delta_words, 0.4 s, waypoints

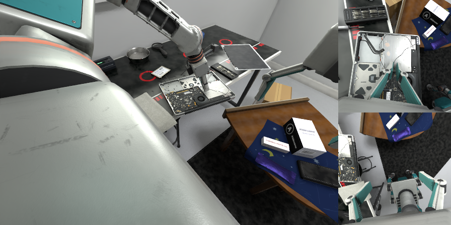R 270 252 188, 0 100 0, 61 0 -80, 144. L 179 463 539, 41 91 9, 22 0 -98, 10. Camera 506, 0 78 63, 100 0 0

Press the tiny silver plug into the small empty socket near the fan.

R right 0 open 1 L down 2 near 2 cw 1
